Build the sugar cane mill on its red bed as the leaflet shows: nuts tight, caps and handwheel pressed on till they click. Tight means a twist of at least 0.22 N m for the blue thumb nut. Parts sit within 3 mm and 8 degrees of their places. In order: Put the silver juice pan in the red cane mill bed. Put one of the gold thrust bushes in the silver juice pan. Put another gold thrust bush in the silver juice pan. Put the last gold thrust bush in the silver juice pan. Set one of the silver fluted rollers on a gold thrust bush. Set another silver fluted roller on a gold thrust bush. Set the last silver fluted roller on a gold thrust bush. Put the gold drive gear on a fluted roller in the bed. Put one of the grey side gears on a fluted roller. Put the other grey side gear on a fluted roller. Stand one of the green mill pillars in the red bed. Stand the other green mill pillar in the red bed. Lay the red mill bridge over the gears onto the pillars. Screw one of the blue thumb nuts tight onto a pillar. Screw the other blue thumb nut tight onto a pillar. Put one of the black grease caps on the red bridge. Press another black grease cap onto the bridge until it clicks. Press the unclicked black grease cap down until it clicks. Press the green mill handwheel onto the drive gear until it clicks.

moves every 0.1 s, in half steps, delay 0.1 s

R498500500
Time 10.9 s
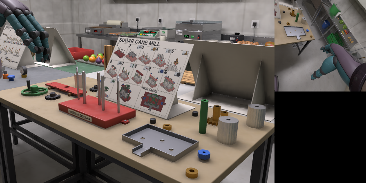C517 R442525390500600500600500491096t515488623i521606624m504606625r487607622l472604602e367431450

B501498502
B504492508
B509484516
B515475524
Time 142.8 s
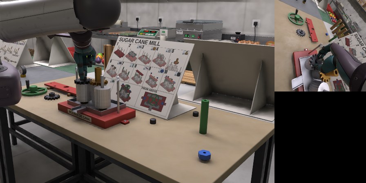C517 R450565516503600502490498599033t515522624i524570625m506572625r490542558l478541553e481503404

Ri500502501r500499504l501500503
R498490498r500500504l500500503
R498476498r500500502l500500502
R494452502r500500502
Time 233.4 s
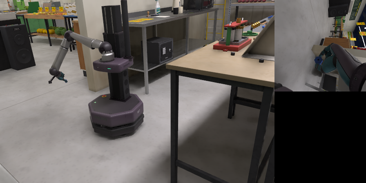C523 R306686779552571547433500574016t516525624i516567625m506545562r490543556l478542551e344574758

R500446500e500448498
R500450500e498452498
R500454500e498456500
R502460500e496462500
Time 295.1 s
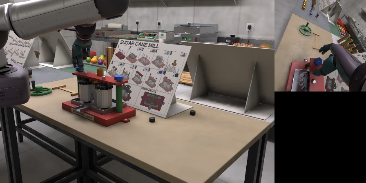C517 R442558529499600501461499592067t516505625i524589626m506587625r490540566l479539560e485495422

Rt499511500i500489500m500488500
R500500498t500512500i500488500m500488500
R498502498t500511500i500488500m500488500
Rt500510500i500488500m500488500
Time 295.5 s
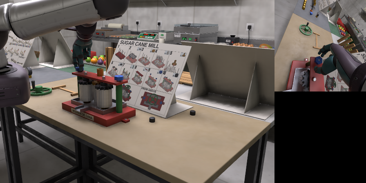C517 R442558529499600501461499592040t515518624i524575625m506572625r490540566l479539560e485495421

R498502498t500509500i500488500m500493500
Rt500509500i500495500m500501499
Rt500500499m500497499
Rt501509497i499494498m500492497r500500498l500501498
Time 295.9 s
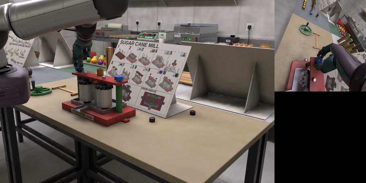C517 R442558529499600501461499592028t515525625i524568626m506569625r490540566l479539560e485495421

R498500498500504500500t502519494i498488496m500486495r500500497l501500497
R498500498500530500500t502524492i498486495m499484494l501501497
R500498496500558500500i498487496r500500497l501501497e470410508
R500498496500578498500t502525492i498486496m499485495r500500497e460384518
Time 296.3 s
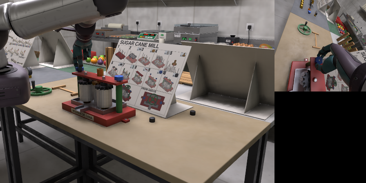C517 R442558529499600501474499597025t515526623i524566625m505567625r490540563l479540556e483489422

R500500496500584500500m500485495l500500498
R500500496500586500500r500500497l500500498e466420546
R500500496500590500500
R500498496500590498500r500501497l500501498e480462570
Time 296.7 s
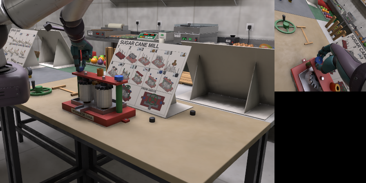C517 R442558529499600500522500597025t514527624i525566625m506567625r490540559l479540554e477474428

R500498496500592498500
R500498496502592498500
R500498496500592498500t504524492r499501499l500501498e474478600
R500498496500592498500
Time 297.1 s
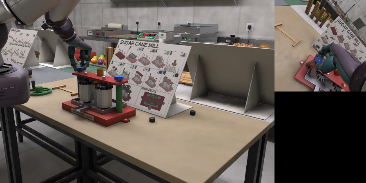C517 R442558529500600501569499573025t514527624i525566625m506567626r490541557l478541552e473469443

R500498496500590500500
R500498494500590500500t505525492r500501499e470498594
R500498494500590500500
R500498494498590500500e474514586
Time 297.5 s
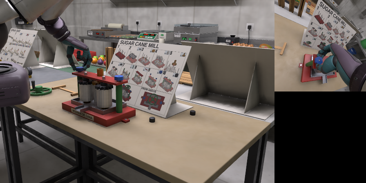C517 R442558530500600501596499529025t512526624i525565625m506567626r490542556l478542551e469468458

R500498494498590500500
R500500494498592500500t509525492r500501499
R500500492498590500500t511525491m499484493e452486562
R498498492498574500500t513526491e448474548
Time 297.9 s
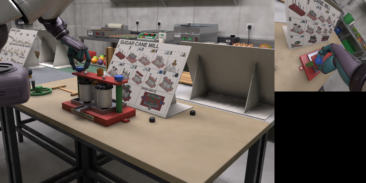C517 R442558530501600500598499478024t508526623i526564625m506567626r490543556l478542551e464469470

R498498492498556500500e452470532
R498498496500540500500t515526491e466480522
R500498498500534500500t516526491i496486495m500487495e472484518
R500498498500532500500e474486516
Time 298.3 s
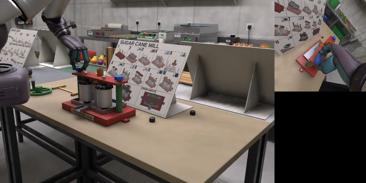C517 R442558529501600499588499452023t508527623i526565625m506565625r490543556l478542550e457465475

R500498498500532500500e476488516
R500498498500524500500t519527491
hold
hold
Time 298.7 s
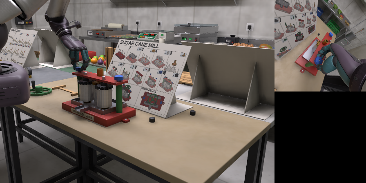C517 R442558529501600499581499441024t510526623i526564625m507566625r490543556l478542550e454463477

R498498494t518527490i495486495m499485494
hold
hold
Rt509516496i498492498m499492497
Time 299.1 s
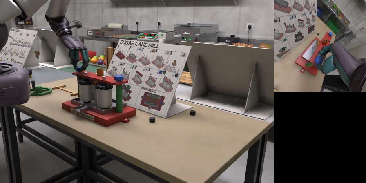C517 R442558529501600499580499441025t513525624i525565625m506566625r490543556l478542550e453463477

R498496496t499502500i501499500m500499500
Rt498498500i501501500m500502500
Rt499497500i500504500m500504500
R498498496t501492500i500509500m500509500r500499502l500499501
Rt503491500i500512500m500510500r500498504l500499503
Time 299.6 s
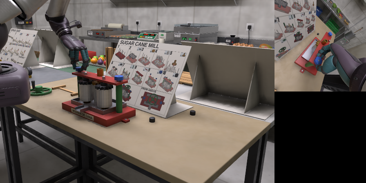C517 R442558529501600499580499440034t511521624i526570625m506571626r490543556l478542551e453463477

Rt503494500i498508500m500507500r500498507l501498506
Ri498503500l500499504
R500490498t502500500e492490496
R500474496r500500502l500500502e478472490
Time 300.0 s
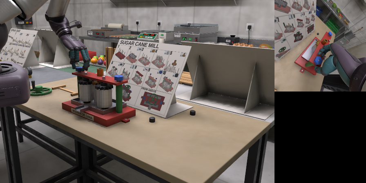C517 R442558529501600499580499440047t514516624i524577625m506578626r490541563l478540556e453463477

R504450494r500500502e468454478
R510426490r500500502e470446462
R526410482500496500500r500500502l500500502e480444442
R548410468500488502500t500501500e488444420
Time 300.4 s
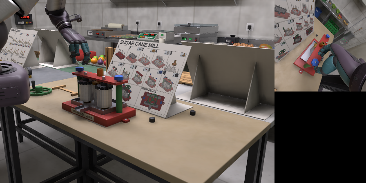C517 R444548528501600499580499440047t515516624i524577625m506578626r490541565l478540558e448454471

R572426452500480500500t500505500i500495500m500495499l501499502e494446402
R592454438500470500500e498452392
R604480430500464500500t500504500e500462390
R610502428500462500500t500505500i499498500m500498500e502472394
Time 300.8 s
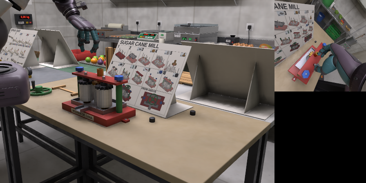C517 R458538519500600500588499453038t515520624i524573625m506573625r490541566l479539560e448446454

R612512426500464500500t500501500i500499500e502480400
R612518426500464500500t500506499i500496499m500497499l500500499e500486406
R612518426500464500500t500499500i500501500m500500501l500501500e498490410
R612520426500464500500i500501500l500501500e500496412
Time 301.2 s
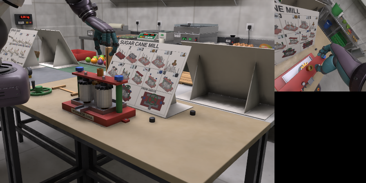C517 R477541507500600499596500473031t515524624i524570625m506571625r490541566l479539559e448443437

R612520426502466498500m500501501l500500501e504502418
R614520430502466498500e510510422
R618520436502466498500e518518428
R622522448500464500500e530530434
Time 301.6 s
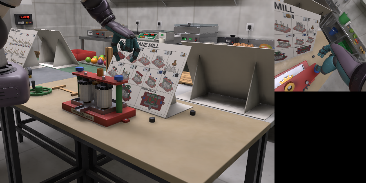C517 R496544496500600500600500493036t515521624i524572625m506572626r490541566l479539560e449444423

R626522462500462500500e544542442
R630522478500462500500e556554450
R632520494502462498500e566566462
R632520510502462498500e572576474
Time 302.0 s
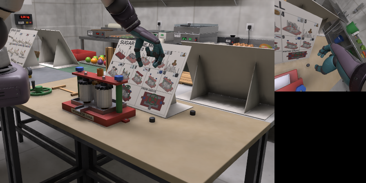C517 R518548491499600499599501515036t515521624i524572625m506572626r490541566l479539560e458453415

R628520524502464498500e576586488
R626522536500464498500e580594502
R622530544500464498500e580604512
R616544546500460500500e580616520
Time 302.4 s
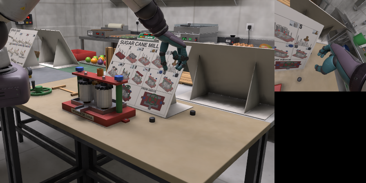C517 R540552496500600499593500536036t515521624i524572625m506572626r490541566l479539560e471468413

R602566542502464500500e572622526
R584590536502476500500e560614534
R560610528502488498500e546600538
R534620518e536584536
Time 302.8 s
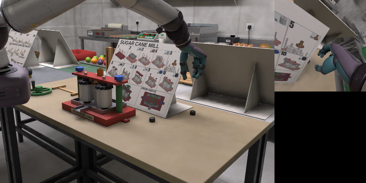C517 R556565502500600500586500551036t515521624i524572625m506572626r490541566l479539560e482487418

R514618512
R502604506
R498582504
R498560502500500500500
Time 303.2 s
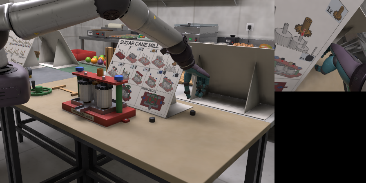C517 R558583503500600500586500551036t515521624i524572625m506572626r490541566l479539560e485496422

R498538502
hold
hold
hold
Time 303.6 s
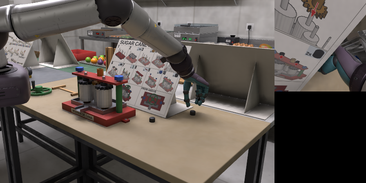C517 R558588503500600500586500552036t515521624i524572625m506572626r490541566l479539560e486499423

hold
hold
hold
R496498500
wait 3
R498494500500496500500
R498490498500490500500
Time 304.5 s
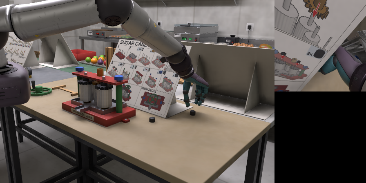C517 R558588503500600500585500552036t515521624i524572625m506572626r490541566l479539560e486499423

R498490498500480500500
R498494498500474500500e502536472
R498502498500476500500
R498506500502482500500
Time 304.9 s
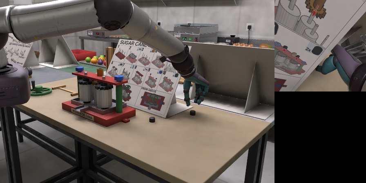C517 R558587503500600500578500562036t515521624i524572625m506572626r490541566l479539560e486503420

hold
R498502500
hold
hold
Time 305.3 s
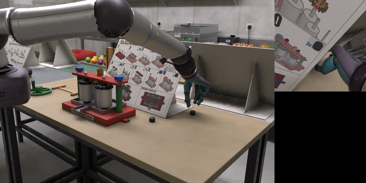C517 R558588503500600500576500565036t515521624i524572625m506572626r490541566l479539560e486505418

R498494500500496500500
R498492500500490500500
R498492498500480500500
R498494498500472498500
R498498498500468500500
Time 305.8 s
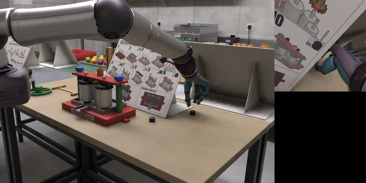C517 R558587503500600500571500570036t515521624i524572625m506572626r490541566l479539560e486508417

R498498500500468500500
R498502500500476500500
R498506500500484500500
R498506500500492500500
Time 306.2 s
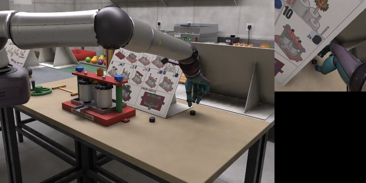C517 R558588503500600500558500581036t515521624i524572625m506572626r490541566l479539560e486514415

hold
hold
hold
R496516498
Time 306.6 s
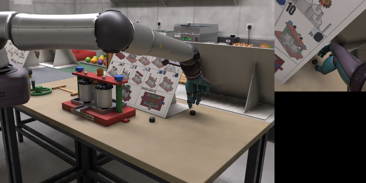C517 R558588503500600500556500583036t515521624i524572625m506572626r490541566l479539560e486515416

R496532498
R496542498
R498538500t500506500i500495500m500493499
R498524498t500512500i500489500m500487499
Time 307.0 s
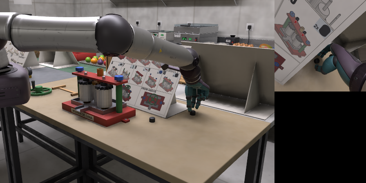C517 R558594503500600500556500583034t515522624i524571625m506571625r490541566l479539560e487517416

R498514498i500489500m500488500
Rt500510500i500490500m500495500
R498500500t500497500i500495500m500501500
Rt500503499i499498499m500497499l500500499
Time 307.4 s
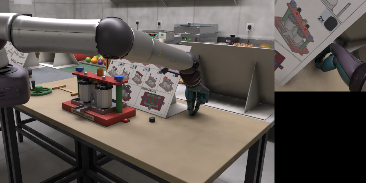C517 R558596503500600500556500583016t515530625i524561626m506562626r490541566l479539560e487518417

Rt501511496i499496498m500493497r500500498l500500497
Rt502518494i499494497m499491496r500500497l501500497
Rt502514496i499495498m499494498
R498492500t501514496i499494498m499493498r500500497l501501497
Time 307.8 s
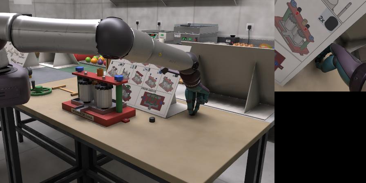C517 R558596503500600500556500583014t515531624i524560625m506560625r490541563l479539557e487518417

R498480500m500493498r500500497e502498494
R498456498t501514496i499493498
R498430498r500500497l500500498
R494404496t501515496m500492497l500500498
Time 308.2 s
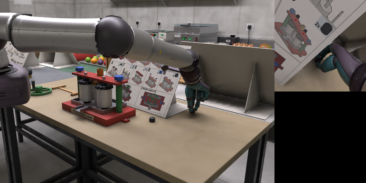C517 R558591503500600500556500583014t515532624i524560625m506560625r490541560l479540554e486516415

R490382492r500501497l500500498e492434480
R476372478500498500500t501515495i498493498m500492496l500501498e486432462
R462374460500496500500t501516495r500501498
R442394440500492500500t501517494i498492497m500491496r499501498
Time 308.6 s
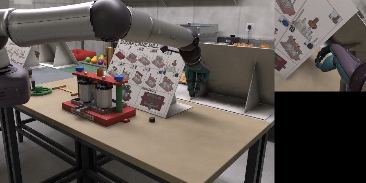C517 R555571500500600500555500583013t515532624i524560625m506560625r490541557l479541552e484504409

R426420422500488500500t501518494i498491497l500501499
R410444414500484500500m499491496r499501499e446460392
R398462412500484502500e440472390
R384470424500482502500i499492497r500501500e436476398
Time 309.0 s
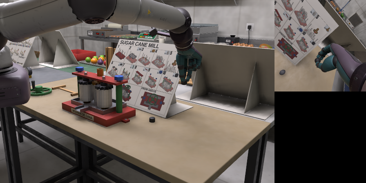C517 R541559487501600500549499587012t515533624i523560625m506560625r490542556l478542551e475495392

R374474444500482502500e436472412
R366476470500482502500e440468432
R362476496500484502500e448464450
R362476516500484502500e458458472
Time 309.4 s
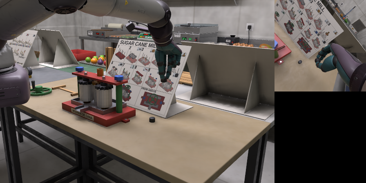C517 R520555480501600500540499592012t515533624i524559625m506560625r490543556l478542551e465490379

R364474534500484502500e470454490
R366476544500486502500e478452504
R366476550500486502500e482450512
R368480550500486500500e486448520
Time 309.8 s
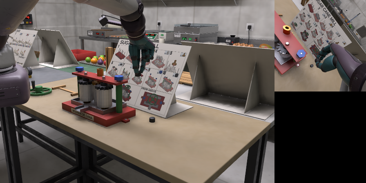C517 R498551486500600500532500595012t515533624i524559625m506560625r490543556l478542551e460481378

R368484550500486500500e490448526
R380496546500488500500e496454534
R396512540500488502500
R424524530500490502500
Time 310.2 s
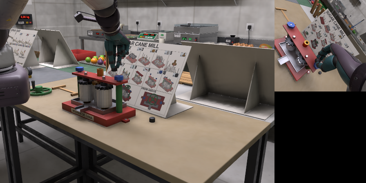C517 R477550494501600500525500597012t515533624i524559625m506560625r490543556l478542551e459473383

R452532518
R476526508
R488518502
R496506500
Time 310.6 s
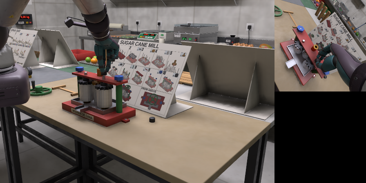C517 R471554497500600500522500597012t515533624i524559625m506560625r490543556l478542551e460470387

hold
hold
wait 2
R500498500496500500500
R500500502494500500500
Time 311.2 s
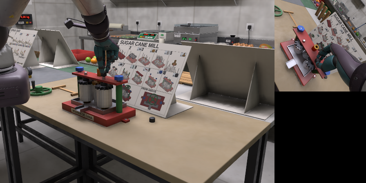C517 R471554497500600500523500597012t515533624i524559625m506560625r490543556l478542551e460470388

R500504504494500500500
R498510502
R498512500
R498512498
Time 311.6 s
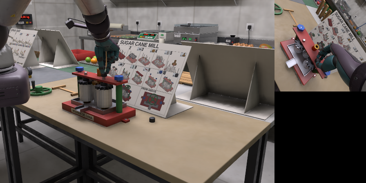C517 R471556497500600497523503597012t515532624i524559625m506560625r490543556l478542551e461469390

R498510500
hold
hold
hold
R498506500
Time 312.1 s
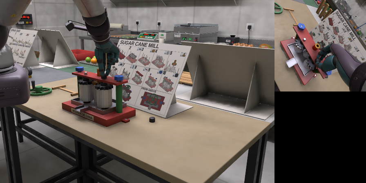C517 R471557497500600497523503597012t515532624i524559625m506559625r490543556l478542551e462469390

R498512500
R498518500
R500518500
R500518500
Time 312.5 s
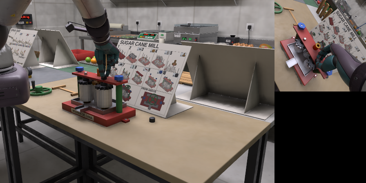C517 R471558497500600497523503597010t515534623i523558624m506559624r490543556l478542551e462469391

Rt501517494m500491496
hold
hold
R498504498e502506496
R498494498e498506494
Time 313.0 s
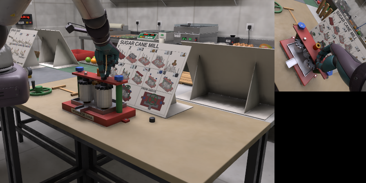C517 R471559497500600497522503597012t514531624i524559624m506559624r490543556l478542551e462469391

Rt503520494i498491498m500491497
hold
Rt502515495i498491497m500491496
Rt501509497i499494498m500494497l500500501
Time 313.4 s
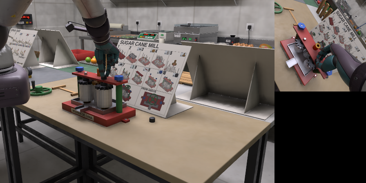C517 R471558497500600497523503597012t515533624i524559625m506559625r490543556l478542551e462470391

Rt501504499i499496499m500496498r500499502l501499502
Rt501505499i499497499r500499503l501499503
R498498498r500499504l501499503
R500496498
hold
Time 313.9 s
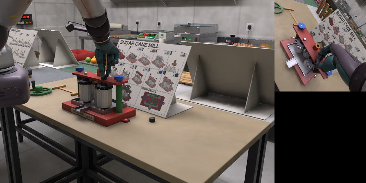C517 R471558497500600497522503597013t515531624i524560625m506559625r490542560l479541554e462470391

Rr500499501l500499501
hold
hold
R498496498t500506499
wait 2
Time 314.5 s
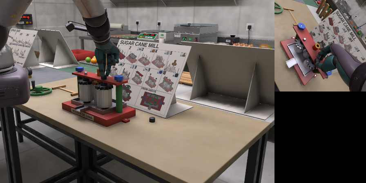C517 R472557497500600497523503597012t515532624i524560625m506559625r490541561l479540555e462470390

hold
R498498498
R498496498t499504499
Ri500496499
hold
Rt500504499i500495499m500494498
Ri499496499
